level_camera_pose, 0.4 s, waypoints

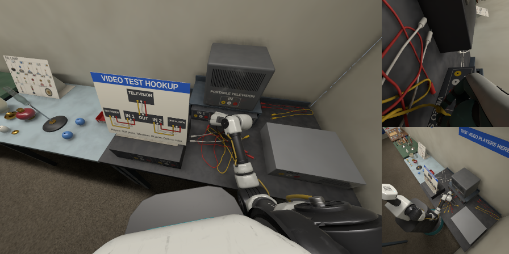R 157 610 490, 17 80 57, -96 0 28, 1, tips 15 35 124, 16 57 126, 7 44 66, -10 42 59, -21 41 53. Base. Head -9 52. Camera 661, 0 80 60, 100 0 0
R539652372517580557404500528001t500500500i500500500m500500500r500500500l500500500 B500500500 E500500

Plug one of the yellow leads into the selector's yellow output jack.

R539653374516581556404500527000t502507498i500495499
